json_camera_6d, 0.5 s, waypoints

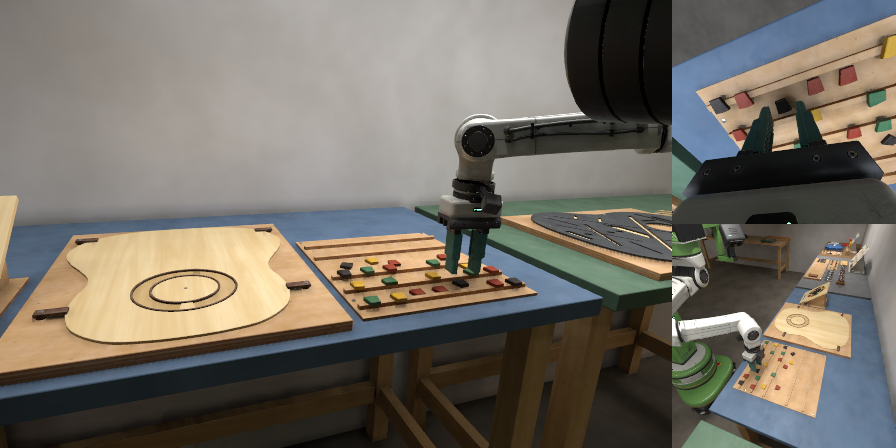R 227 73 756, -4 96 27, -98 2 -21, 34. Base. Camera 295, 4 -96 -27
{"arm": {"position": [0.227, 0.073, 0.756], "rotation": [0.211, 0.268, -0.940, -0.977, 0.017, -0.214], "gripper": 0.034}, "base": [0.000, 0.000, 0.000]}

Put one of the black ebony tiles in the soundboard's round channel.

{"arm": {"position": [0.225, 0.095, 0.763], "rotation": [0.249, 0.266, -0.931, -0.968, 0.027, -0.251], "gripper": 0.034}, "base": [0.000, 0.000, 0.000]}
